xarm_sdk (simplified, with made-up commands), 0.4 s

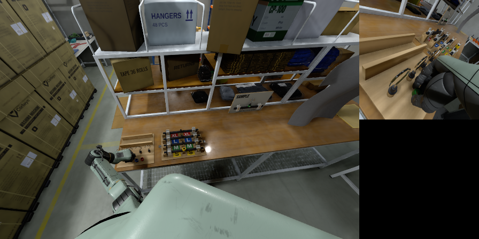R 554 -292 29, 8 -7 -99, -66 -75 0, 13, tips 20 40 148, 31 71 150, 8 73 149, -13 49 73. Base. Head -69 49. Camera 59 -73 910, 24 -61 -75, -93 -36 0
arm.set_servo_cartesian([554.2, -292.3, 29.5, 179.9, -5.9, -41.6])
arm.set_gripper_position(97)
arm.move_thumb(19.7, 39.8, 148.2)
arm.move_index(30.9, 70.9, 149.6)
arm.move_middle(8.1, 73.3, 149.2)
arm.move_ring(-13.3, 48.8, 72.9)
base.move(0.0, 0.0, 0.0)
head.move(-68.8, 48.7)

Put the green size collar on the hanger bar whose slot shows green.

arm.set_servo_cartesian([538.8, -302.2, 94.3, 180.2, -5.9, -40.3])
arm.set_gripper_position(1)
arm.move_thumb(21.3, 52.5, 144.7)
arm.move_index(29.3, 63.7, 147.0)
arm.move_middle(7.9, 67.2, 146.9)
arm.move_ring(-13.4, 50.0, 69.3)
